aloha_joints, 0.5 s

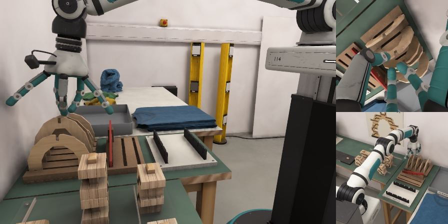R joints 7 71 41 0 61 90, 828 -99 169, 14 -2 -99, -13 -99 0, 20, tips 0 -18 146, 113 -36 129, 10 14 146, -11 14 147, -112 -36 129. Torso joints 743. Base. Camera 781 525 320, -35 -90 -26, -93 36 2
[0.129, 1.233, 0.707, -0.001, 1.060, 1.570, 0.12, 0.000, -0.018, 0.146, 0.113, -0.036, 0.129, 0.010, 0.014, 0.146, -0.011, 0.014, 0.147, -0.112, -0.036, 0.129, 0.743, 0.000, 0.000, 0.000]

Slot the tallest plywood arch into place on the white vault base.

[0.128, 1.274, 0.704, -0.001, 1.023, 1.570, 0.07, 0.000, -0.013, 0.146, 0.112, -0.036, 0.130, 0.007, 0.010, 0.146, -0.008, 0.010, 0.147, -0.113, -0.036, 0.129, 0.743, 0.000, 0.000, 0.000]
